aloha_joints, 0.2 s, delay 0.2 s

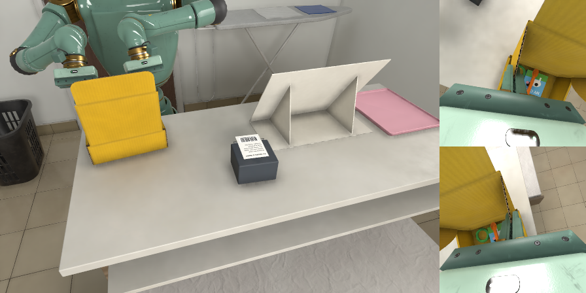R joints 75 24 -55 98 73 -112 84, 642 -122 966, 61 4 -79, 9 -100 2, 2. L joints 108 19 -96 92 103 -106 127, 595 83 961, 42 16 -89, 33 -94 -2, 2. Torso joints 257. Base. Camera 1430 157 1400, -77 13 -62, 17 99 -1
[1.877, 0.326, -1.678, 1.599, 1.800, -1.858, 2.218, 0.02, 1.306, 0.426, -0.952, 1.705, 1.273, -1.954, 1.472, 0.02, 0.257, 0.000, 0.000, 0.000]

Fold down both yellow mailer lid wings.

[1.893, 0.276, -1.707, 1.547, 1.837, -1.888, 2.303, 0.00, 1.320, 0.390, -0.976, 1.691, 1.265, -2.028, 1.591, 0.00, 0.257, 0.000, 0.000, 0.000]
